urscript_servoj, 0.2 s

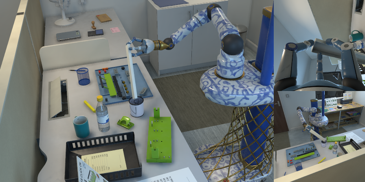R joints 103 76 64 116 -84 -35 -134, 551 -293 335, 99 11 10, -2 76 -65, 41, tips 0 -25 145, 25 14 146, -28 17 146. Torso joints 593. Base. Camera 826 1358 1106, -15 -83 -54, -97 22 -6
servoj([1.7950, 1.3258, 1.1103, 2.0174, -1.4651, -0.6158, -2.3398])
rq_move(181)
set_thumb([0.000, -0.025, 0.145])
set_index([0.025, 0.014, 0.146])
set_middle([-0.028, 0.017, 0.146])
set_torso([0.593])
set_base([0.000, 0.000, 0.0000])

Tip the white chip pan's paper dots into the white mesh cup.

servoj([1.8413, 1.4111, 1.0602, 2.0152, -1.6041, -0.7527, -2.3142])
rq_move(207)
set_thumb([-0.001, -0.022, 0.144])
set_index([0.002, 0.011, 0.136])
set_middle([-0.002, 0.009, 0.135])
